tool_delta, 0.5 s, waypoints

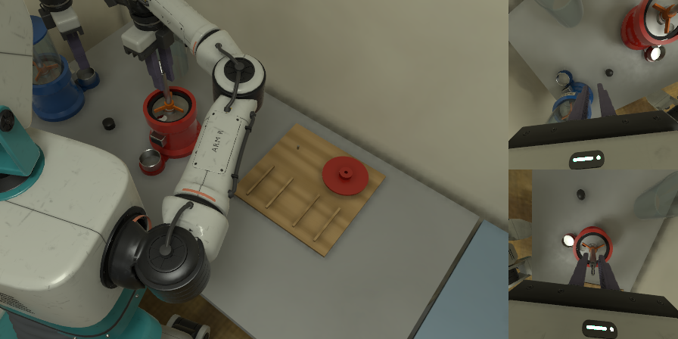R -213 780 778, 1 100 0, 56 -1 83, 25. L -435 809 876, 0 100 0, 50 0 -87, 22. Base. Camera 996, 0 83 56, 100 0 0

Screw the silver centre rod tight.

R500499500500500500485 B500500500
